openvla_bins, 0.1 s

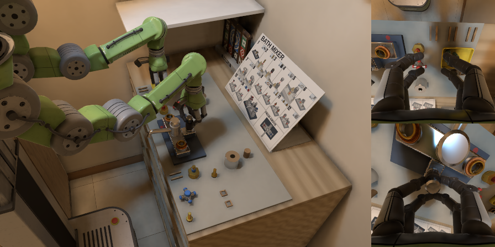R 27 -16 1129, 0 70 72, -72 -50 48, 23, tips 18 -20 146, 18 20 146, -18 5 141, -18 -5 141. L -112 -167 1231, 0 70 72, -33 -68 66, 37, tips 19 26 147, 18 -26 146, -18 -26 147, -18 26 147. Base. Camera 896, 0 -69 -72

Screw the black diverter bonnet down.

129 130 126 128 158 159 17 128 126 129 128 131 130 128 131 130 128 125 130 128 128 128 128 128 128 75 128 128 128 128 128 128 128 128 128 128 128 128 128 128 128
